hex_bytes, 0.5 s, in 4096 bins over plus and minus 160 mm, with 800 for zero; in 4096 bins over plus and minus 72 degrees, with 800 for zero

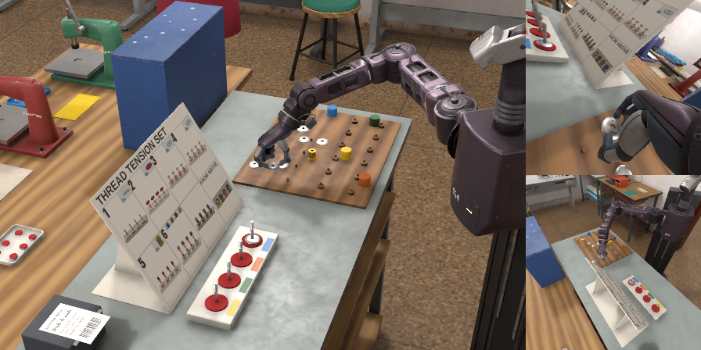R 9 1079 1611, 4 98 -20, -97 0 -23, 18, tips 14 17 91, 14 60 92, 5 36 55, -8 34 50, -18 34 45. Base. Camera 1127, -1 57 82, 100 2 0

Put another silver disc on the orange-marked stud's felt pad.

8FA8417447FD80280EF5F80080080080080080080080D7EE8018147F0800800800800800800
